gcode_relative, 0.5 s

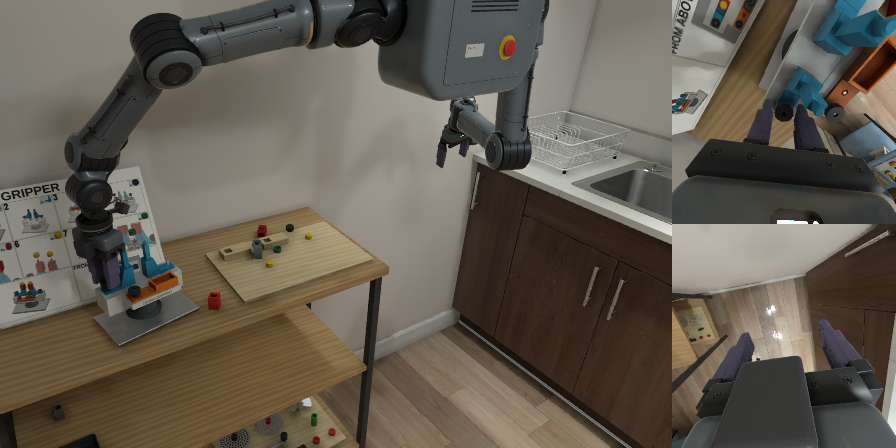R 350 -446 164, 24 -21 -95, -3 -98 21, 94. L 247 711 126, 0 0 -100, -87 -50 0, 32. Base. Camera -788 855 775, 72 -52 -47, -57 -82 4

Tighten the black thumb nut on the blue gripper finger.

T2 G91 G1 X0.8 Y-0.6 Z10.4 A0.0 B0.0 C26.9 S31.5
